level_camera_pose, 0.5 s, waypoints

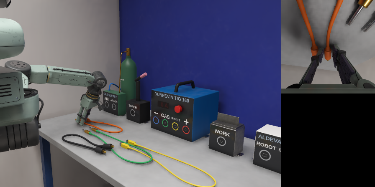R -303 424 1239, -40 90 19, -42 0 -91, 27. Base. Camera 450, 0 22 98, 100 0 0
R424606560460590519458500409027 B500500500

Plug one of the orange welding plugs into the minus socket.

R424606560460590519458500409000
